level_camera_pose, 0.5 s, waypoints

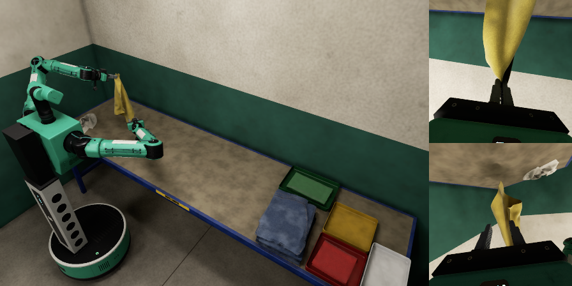R -588 1219 1769, -42 20 89, -91 -1 -42, 39. L -700 948 1916, 65 39 65, -71 0 71, 3. Base. Camera 1470, 0 63 78, 100 0 0
R353805692458520589409499458039 L325737729565539565429500571003 B500500500

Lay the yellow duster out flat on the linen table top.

R346804698461521589408499460034 L326737730553538576418500557006
